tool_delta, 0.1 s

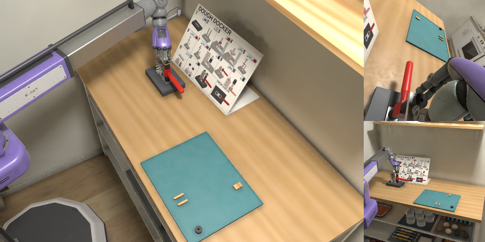R -62 1009 1160, 0 100 0, 17 0 -99, 17, tips 14 31 122, 24 63 123, 6 63 123, -8 29 64, -17 31 57. Base. Camera 1172, 0 78 63, 100 0 0

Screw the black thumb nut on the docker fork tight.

R499501499500499501485t503512496i498493498m500495498r500500499l500500501
